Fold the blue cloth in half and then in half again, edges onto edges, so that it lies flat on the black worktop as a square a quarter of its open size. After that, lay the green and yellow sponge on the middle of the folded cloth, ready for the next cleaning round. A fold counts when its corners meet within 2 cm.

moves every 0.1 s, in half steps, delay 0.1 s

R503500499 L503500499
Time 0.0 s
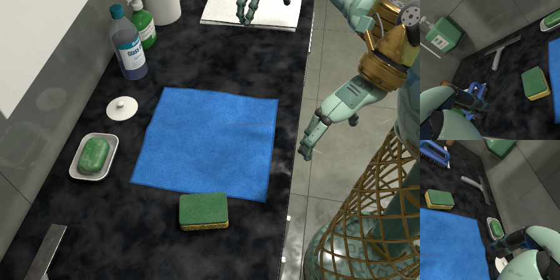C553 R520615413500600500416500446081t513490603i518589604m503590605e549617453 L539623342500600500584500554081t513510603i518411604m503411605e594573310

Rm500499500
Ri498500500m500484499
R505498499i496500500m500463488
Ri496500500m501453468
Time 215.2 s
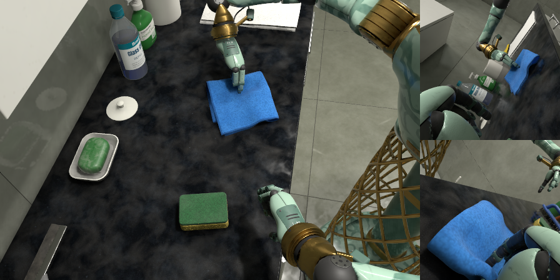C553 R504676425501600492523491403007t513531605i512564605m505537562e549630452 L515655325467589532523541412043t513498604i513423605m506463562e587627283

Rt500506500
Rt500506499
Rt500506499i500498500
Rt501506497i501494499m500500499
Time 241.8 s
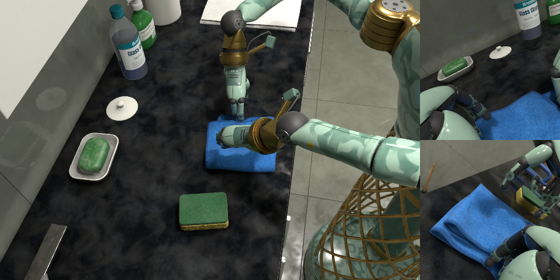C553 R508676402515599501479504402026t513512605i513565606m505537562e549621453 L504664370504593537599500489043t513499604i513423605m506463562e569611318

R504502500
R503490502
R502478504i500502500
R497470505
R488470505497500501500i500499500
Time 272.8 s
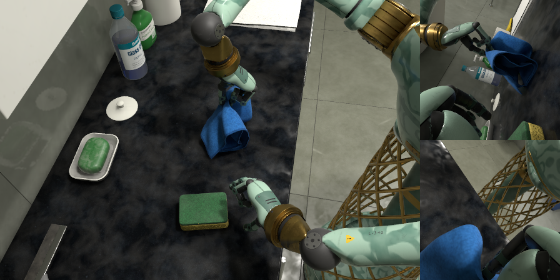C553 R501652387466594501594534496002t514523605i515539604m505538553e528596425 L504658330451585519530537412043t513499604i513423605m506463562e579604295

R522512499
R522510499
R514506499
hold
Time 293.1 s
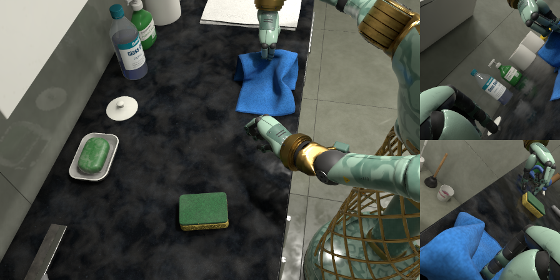C553 R524661431502600509478509403002t511524605i515539604m505538553e574640456 L513657369461585536555553435012t513479604i513446605m506463562e574599309

L519518567520490493500t500501501i500497501m500500501e483534537
L518522559521492496500t500500501e482548527
L516524556521492496500e484556519
L516524556519492495500e485572514
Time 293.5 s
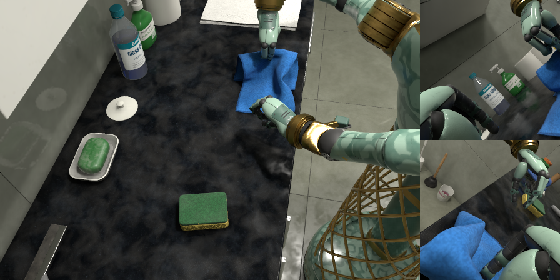C553 R525661431502600508478509403002t511524605i515539604m505538553e573640456 L516660385462581546562559448011t513477604i513445605m505463563e571604318

L518526557519494495500i499500500e490586506
L519524555518496497500e496598507
L516520544515496497500e503590511
L511516532513496498500e508570510
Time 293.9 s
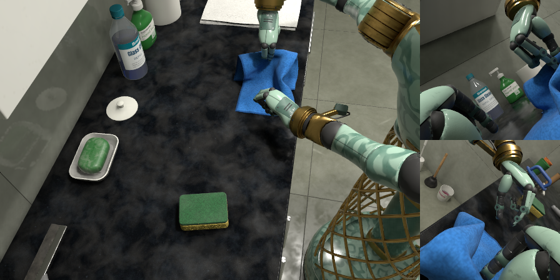C553 R524661431502600508478509403002t511524605i515539604m505538553e573640456 L519666398463575555567563460011t513477605i513444606m505463563e569621319

L508508518e506544513
Le503518506
L505500499500500500500
hold
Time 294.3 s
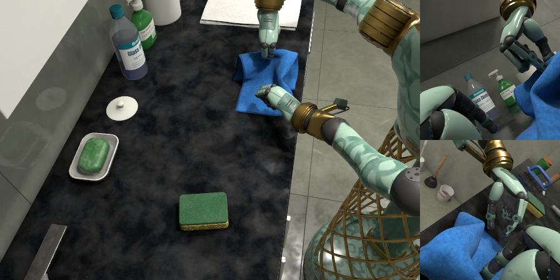C553 R525661431502600508478509403002t511524605i515539604m505538553e574640456 L520668403462572558568564465011t513477605i512444606m505463563e570631320

hold
L502508501
L500520504e507532511
L499526506e512544512
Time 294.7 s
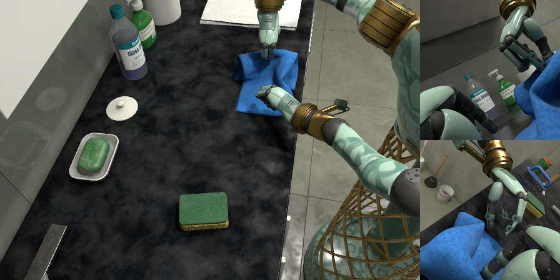C553 R525661431502600508478509403002t511524605i515539604m505538553e573640456 L520669403462572558568564465011t513477605i512444606m505463563e570632321

L500526504e514542513
L501516503e509528512
L503506499e504510509
hold
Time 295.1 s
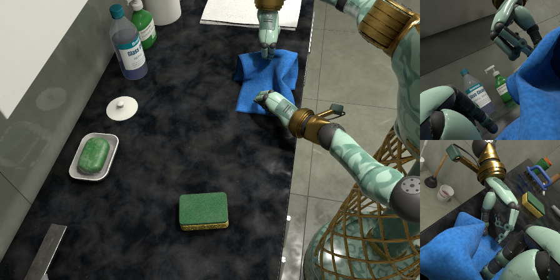C553 R525661431502600508478509403002t511524605i515539604m505538553e573640456 L520674404462572558568564465010t513476605i512444606m505463563e573640322

Lt499502500
hold
R502488492504500500500 Lt499503500
R501474482507500500500e487470511
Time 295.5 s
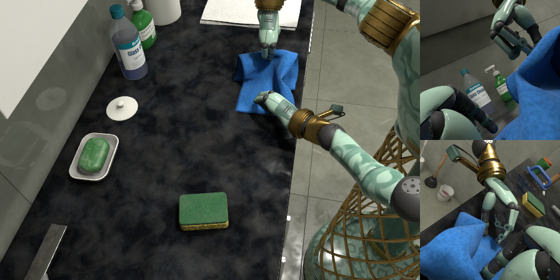C553 R525661431502600508478509403002t511524605i515539604m505538553e573640456 L520674404462572558568564465009t513475604i512444606m505463563e573640322

R501466475508500498500e485456514
R500464472510500499500e478458510 Lt498504500
R500466472510500499500e474468505
R500470472508500498500
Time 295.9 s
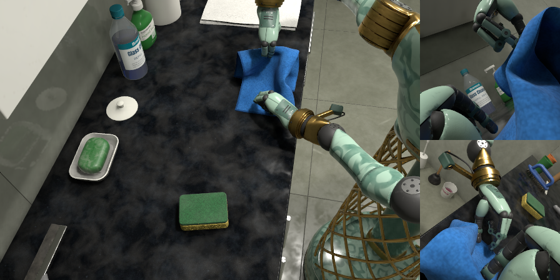C553 R524655427503599515478515404002t511524605i515539604m505538553e570632458 L520674404462572558568564465009t513476604i512444606m505463563e573640322

R498472471508500498500 Lt498504501
R498474471508500498500 L503500499
R500476472508500498500
R501478475507500500500 Lt498504501
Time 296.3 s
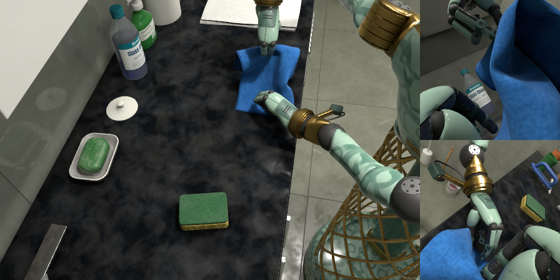C553 R523648421505597522479522405002t511524605i515539604m505538553e563628458 L520674404462572558568564465010t513476604i512444606m505463563e572640322

R502484485 Lt498505501
R503492495
hold
Lt498505501
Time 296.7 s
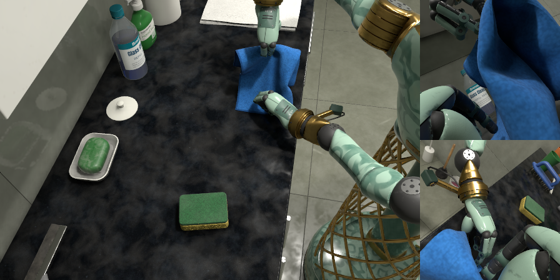C553 R523645417505597525479526406002t511524605i515539604m505538553e559625457 L519674404462572558568564465010t513476604i512444606m505463563e572640322

hold
R504498498501500498500
Lt498506501
R503500499500500500500
